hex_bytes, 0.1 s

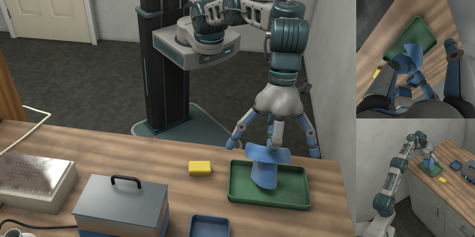R 215 569 572, -5 95 -32, -16 -32 -93, 1, tips 0 -13 154, 98 0 156, 0 7 152, -97 0 156. Camera 1508, -1 64 77, 100 1 0

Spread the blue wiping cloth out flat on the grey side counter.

800800800800800800FFF800800800800800800800800800800800800
